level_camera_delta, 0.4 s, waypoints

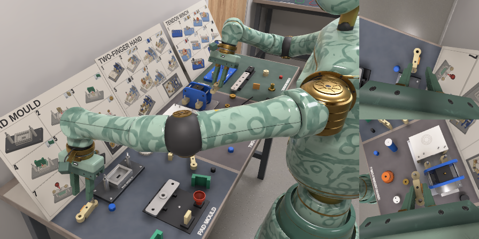R 150 620 1104, -24 90 -35, -81 1 58, 19. L -263 670 589, -9 98 -20, -92 -1 39, 34. Base. Camera 1539, 0 58 81, 100 0 0

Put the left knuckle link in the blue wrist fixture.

R419502447499465501481 L500500500 B500500500
